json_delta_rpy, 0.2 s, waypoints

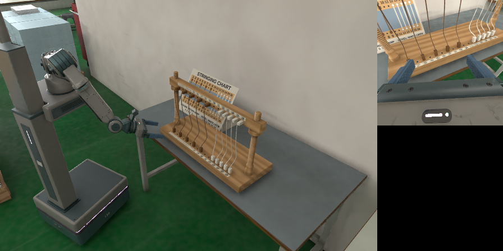R 122 -637 178, 71 -62 -34, -66 -75 0, 110. Base. Camera -797 -1377 977, 71 43 -55, 52 -86 0

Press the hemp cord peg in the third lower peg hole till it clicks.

{"done": true}
